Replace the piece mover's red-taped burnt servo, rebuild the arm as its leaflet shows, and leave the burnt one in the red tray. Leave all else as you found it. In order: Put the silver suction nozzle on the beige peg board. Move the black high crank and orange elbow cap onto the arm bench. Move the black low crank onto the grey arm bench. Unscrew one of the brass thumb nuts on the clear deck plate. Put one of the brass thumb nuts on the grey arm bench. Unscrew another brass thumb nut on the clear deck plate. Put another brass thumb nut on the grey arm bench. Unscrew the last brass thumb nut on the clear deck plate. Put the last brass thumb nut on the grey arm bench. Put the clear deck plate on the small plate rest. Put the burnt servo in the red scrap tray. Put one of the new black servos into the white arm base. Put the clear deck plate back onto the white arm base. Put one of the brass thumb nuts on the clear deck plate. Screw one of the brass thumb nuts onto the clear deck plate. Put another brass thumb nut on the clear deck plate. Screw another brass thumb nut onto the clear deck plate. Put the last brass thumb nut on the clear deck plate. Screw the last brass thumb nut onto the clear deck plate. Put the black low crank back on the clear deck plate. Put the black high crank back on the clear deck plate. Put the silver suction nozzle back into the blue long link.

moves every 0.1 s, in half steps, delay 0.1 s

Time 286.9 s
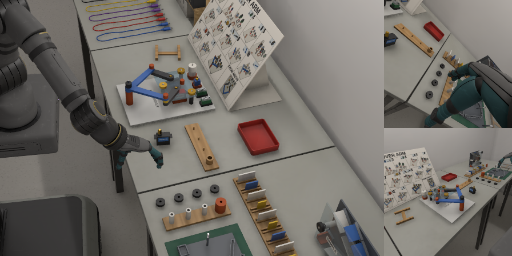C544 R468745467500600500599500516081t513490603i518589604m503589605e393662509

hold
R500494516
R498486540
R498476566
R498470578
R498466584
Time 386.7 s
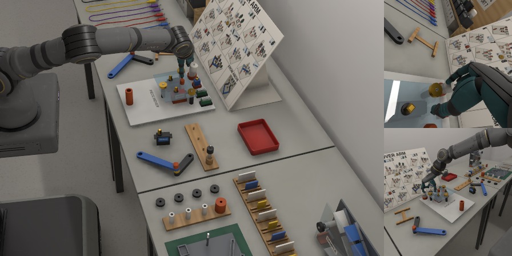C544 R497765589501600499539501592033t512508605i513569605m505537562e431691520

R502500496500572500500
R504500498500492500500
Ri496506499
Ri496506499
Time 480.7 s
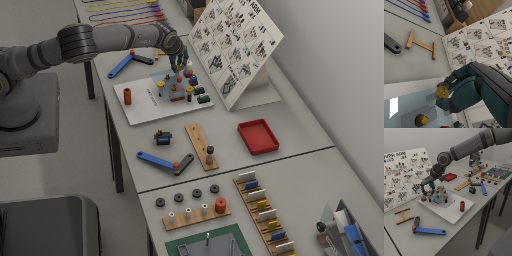C544 R491765592501600498545501589018t512521604i519553606m503550606e429689516

R498498496504392502500
R498500496502406502500
R496500496502424502500
R498500496500450502500
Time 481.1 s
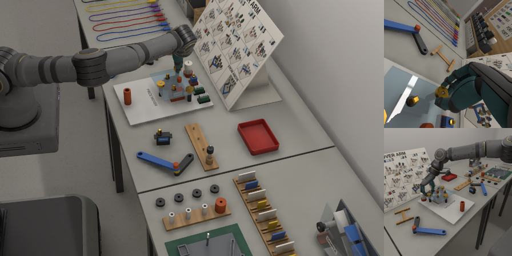C544 R491765592500600500492500600018t513521604i519553606m503549605e436707515

R498500496t500511498i498490497m501495498
Rt500512497i498489496
Rt500513497
R498500496500500500500i499488496m501494497
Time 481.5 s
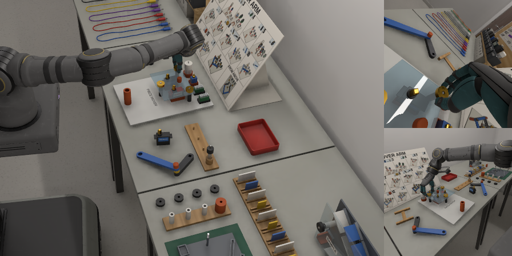C544 R491765592500600500475500597018t513521604i518554606m503549606e438711521

hold
hold
hold
R500496496
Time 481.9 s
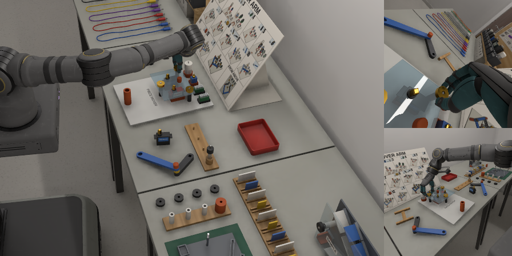C544 R491765592500600500475500597018t512521604i517554606m503550606e438712521

R500494496
R500492496
R500490496
R500498498500500500500
hold
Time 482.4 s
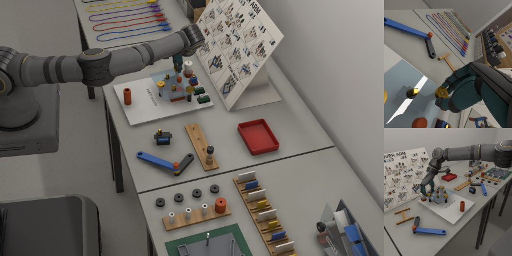C544 R491765592500600500475500597018t512521604i517554606m503550606e438711521

hold
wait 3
R500496496t502511497i500490497m500495498
R500492496498504498500t501504499i500496499m500498499
R500486496498518498500t500499500i500501500m500501500
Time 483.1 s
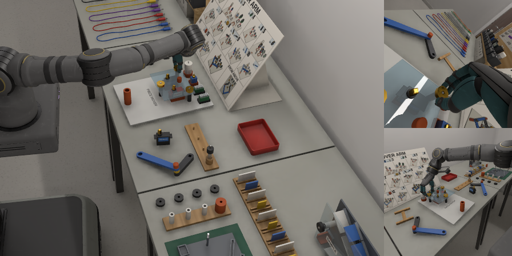C544 R491765592499600500475499597019t513521604i518554606m503550606e438712521

R500482496498538500500t500499500m500501500
R500482496500568500500t500498500i500502500m500502500
R500488498500596500500t500497500i500502500m500502500
R498496498500614500500t500495500i500506500m500506500
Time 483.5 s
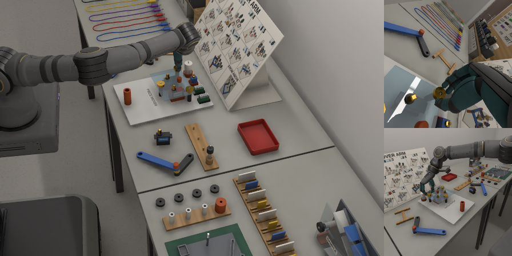C544 R491763592500600499495501600022t513520604i517556606m503552606e437708517

R498500498500622500500t500494500i500507499m500511499
R498504498502624500500t500497500
R498504496502624498500t500499500
R500500496502626498500
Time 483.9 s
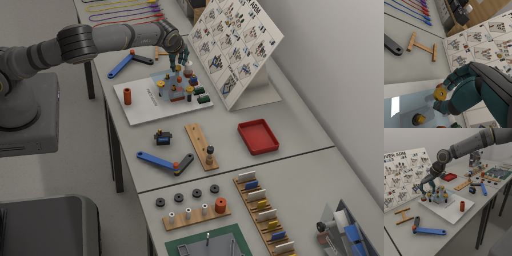C544 R490764592499600498562502579036t512515604i517563605m503562605e427684520

R502492496502626498500e407410666
R506484496502628496500
R506480498502628494500
R506484498500628494500e456506610
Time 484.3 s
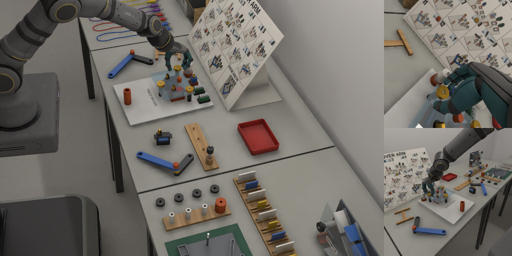C544 R490764592497600500595503532036t512515604i517563605m503563605e417674539

R504488500498628494500
R502494498498628496500
R498498498496624498500
R496504498496606498500
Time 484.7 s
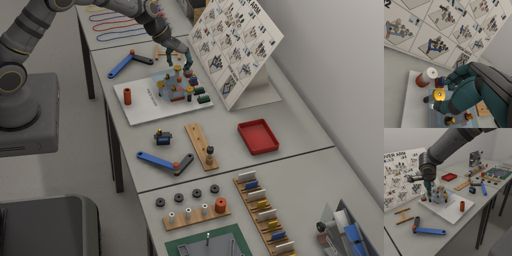C544 R491762591499600501594501466036t512515604i517563605m503563605e412676554

R494508500496582500500
R496516498498552500500
R496518498
R498516498
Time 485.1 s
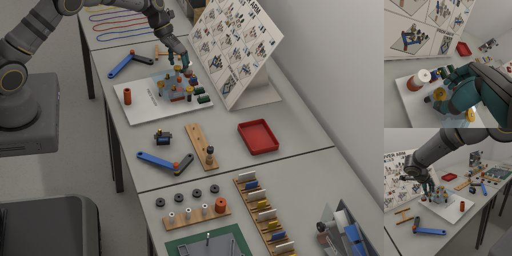C544 R491764591500600500571500430036t512515604i517563605m503563605e414684562

hold
hold
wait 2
Rt500505500i500496500m500496500
hold
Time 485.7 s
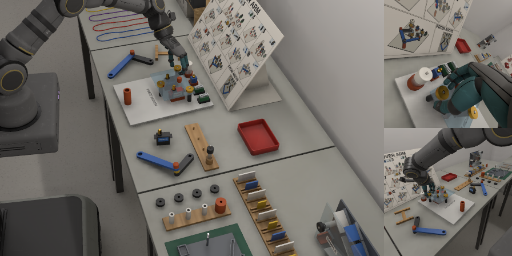C544 R491765591500600500570500428036t512515604i517563605m503563605e415686563

Rt500505500i500496500m500496500
Rt500504500i500496500m500496500
Rt500504500i500496500m500496500
Ri500496500m500496500
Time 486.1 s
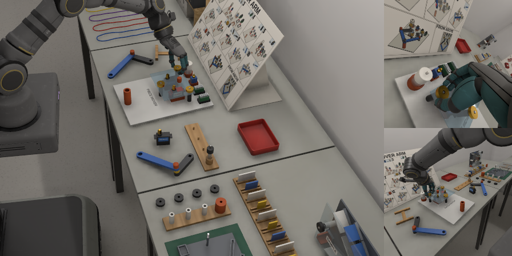C544 R491765591500600500570500428026t513520604i517559605m503559605e415686563

Rt500499500i500496500m500496500
Rt500498500i500496500m500496500
Ri500501500m500496500
Rm500496500
Rm500496500
